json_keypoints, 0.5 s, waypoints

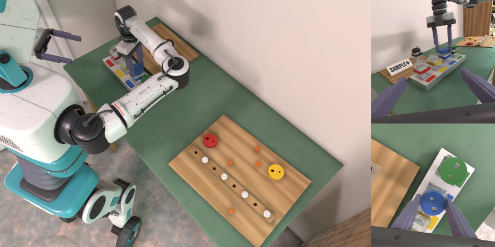R 481 -90 98, 0 0 -100, -100 4 0, 56. L 444 202 119, 33 -92 -21, -94 -33 0, 128. Base. Camera -199 -640 996, 48 23 -84, 43 -90 0
{"right": {"points": [480.8, -89.9, 217.5, 518.7, -91.5, 97.4, 442.4, -88.2, 97.6]}, "left": {"points": [404.5, 312.9, 143.7, 374.0, 177.5, 118.6, 513.5, 227.0, 118.7]}, "base": [0.0, 0.0, 0.000]}

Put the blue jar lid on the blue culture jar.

{"right": {"points": [480.8, -89.9, 215.5, 505.8, -116.6, 95.4, 455.3, -63.1, 95.6]}, "left": {"points": [404.9, 313.0, 143.7, 374.4, 177.6, 118.6, 513.9, 227.1, 118.6]}}
